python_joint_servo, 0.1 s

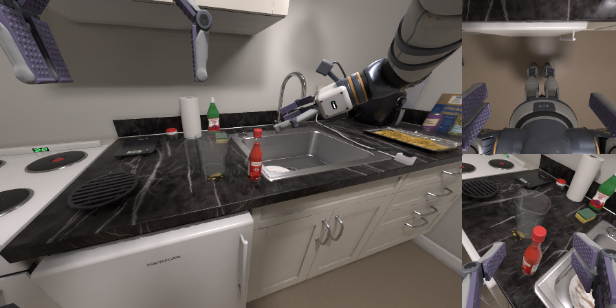R joints 161 -7 -49 101 85 -83 57, 455 -281 226, 65 56 -51, 72 -67 18, 85. L joints 159 4 74 57 -31 -115 58, 280 21 326, 0 0 -100, 0 -100 0, 120. Torso joints 443. Camera 89 -25 331, 86 -25 -44, -28 -96 0
right.servo_j([2.814, -0.123, -0.852, 1.761, 1.481, -1.454, 0.993])
right.gripper.move(0.085)
left.servo_j([2.783, 0.063, 1.290, 0.990, -0.534, -2.005, 1.009])
left.gripper.move(0.120)
torso.move(0.443)

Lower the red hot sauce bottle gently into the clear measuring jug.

right.servo_j([2.800, -0.098, -0.815, 1.818, 1.578, -1.441, 1.090])
left.servo_j([2.781, 0.064, 1.290, 0.991, -0.534, -2.004, 1.009])
